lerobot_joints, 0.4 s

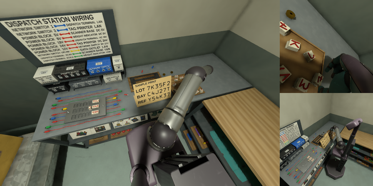R joints 54 74 -18 43 53 34 -74, 475 -640 54, -8 -22 -97, 94 -35 0, 25, tips 15 19 124, 15 75 125, 6 43 74, -10 40 66, -21 39 60. Torso joints 757. Base. Camera 10 128 772, 54 -18 -83, -32 -95 0
{"j1.pos": 53.9, "j2.pos": 74.4, "j3.pos": -18.5, "j4.pos": 42.6, "j5.pos": 53.0, "j6.pos": 34.3, "j7.pos": -74.4, "grip.pos": 26, "thumb_x.pos": 14.6, "thumb_y.pos": 19.1, "thumb_z.pos": 123.9, "index_x.pos": 15.2, "index_y.pos": 74.6, "index_z.pos": 125.1, "middle_x.pos": 6.3, "middle_y.pos": 43.0, "middle_z.pos": 74.1, "ring_x.pos": -9.7, "ring_y.pos": 40.3, "ring_z.pos": 65.8, "little_x.pos": -21.4, "little_y.pos": 38.6, "little_z.pos": 59.9, "t1.pos": 757.5, "forward.pos": 0.0, "left.pos": 0.0, "turn_left.pos": 0.0}

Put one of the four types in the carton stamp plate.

{"j1.pos": 54.5, "j2.pos": 76.6, "j3.pos": -17.1, "j4.pos": 42.0, "j5.pos": 53.4, "j6.pos": 32.6, "j7.pos": -75.8, "grip.pos": 26, "thumb_x.pos": 14.6, "thumb_y.pos": 18.4, "thumb_z.pos": 123.9, "index_x.pos": 15.2, "index_y.pos": 74.3, "index_z.pos": 125.1, "middle_x.pos": 6.3, "middle_y.pos": 43.5, "middle_z.pos": 73.6, "ring_x.pos": -9.7, "ring_y.pos": 40.3, "ring_z.pos": 65.7, "little_x.pos": -21.2, "little_y.pos": 38.6, "little_z.pos": 60.0, "t1.pos": 757.5, "forward.pos": 0.0, "left.pos": -0.2, "turn_left.pos": 0.0}
